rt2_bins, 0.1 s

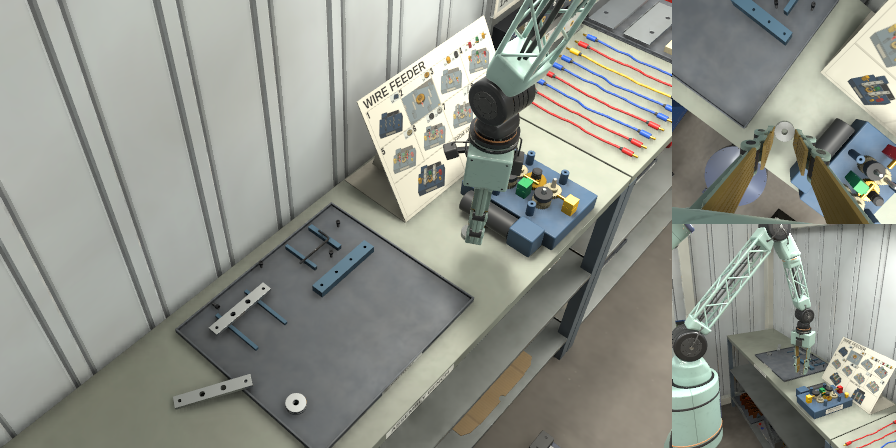R 645 7 893, 0 2 -100, 50 -87 -2, 38. Base. Camera 122 929 2099, 46 -46 -76, -73 -69 -3

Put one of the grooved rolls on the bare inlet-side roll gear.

0 124 107 131 127 127 139 214 128 128 128
